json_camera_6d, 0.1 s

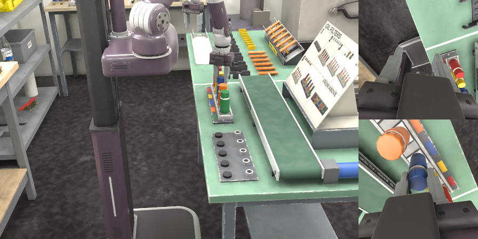R 181 -170 1788, 3 88 47, -92 -16 36, 33. L 69 -449 2030, 4 88 48, 86 22 -46, 57. Base. Camera 1683, -4 -88 -47
{"right": {"position": [0.181, -0.170, 1.788], "rotation": [-0.397, 0.445, -0.803, -0.918, -0.162, 0.363], "gripper": 0.033}, "left": {"position": [0.069, -0.449, 2.030], "rotation": [0.510, -0.428, 0.746, 0.860, 0.216, -0.463], "gripper": 0.057}, "base": [0.000, 0.000, 0.000]}

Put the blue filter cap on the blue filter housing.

{"right": {"position": [0.181, -0.169, 1.789], "rotation": [-0.397, 0.444, -0.804, -0.918, -0.163, 0.363], "gripper": 0.049}, "left": {"position": [0.069, -0.449, 2.030], "rotation": [0.510, -0.428, 0.746, 0.860, 0.216, -0.463], "gripper": 0.057}, "base": [0.000, 0.000, 0.000]}
